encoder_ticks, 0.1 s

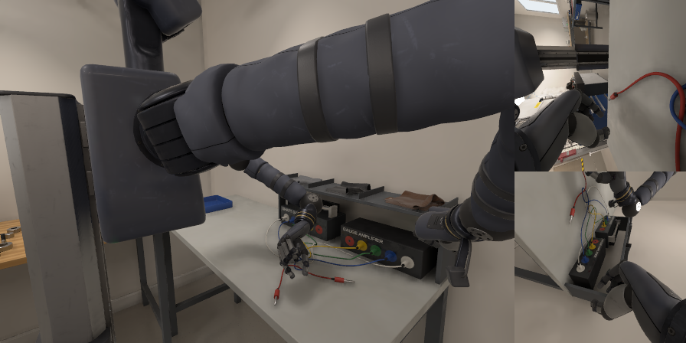R joints 112 63 -147 96 -149 -17 172, 602 -319 170, 79 0 -62, 0 100 0, 12, tips 14 28 124, 15 66 125, 7 43 74, -10 40 66, -22 39 60. L joints 74 10 -111 71 -36 73 7, 376 -78 62, -22 -71 -67, 96 -29 0, 11, tips 15 -29 124, 15 -66 126, 7 -43 74, -10 -40 66, -22 -39 60. Torso joints 782. Base. Camera -24 -542 432, 51 85 -15, 86 -52 -2
3325,2762,377,3144,354,1858,4005,12,14,28,124,15,66,125,7,43,74,-10,40,66,-22,39,60,2894,2160,785,2853,1636,2883,2127,11,15,-29,124,15,-66,126,7,-43,74,-10,-40,66,-22,-39,60,782,0,0,2048

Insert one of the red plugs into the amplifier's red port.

3325,2762,377,3144,354,1858,4005,12,14,28,124,15,66,125,7,44,74,-10,41,65,-21,39,60,2883,2137,781,2821,1624,2948,2072,11,15,-29,124,15,-65,126,7,-44,74,-10,-40,66,-21,-39,60,782,0,0,2048
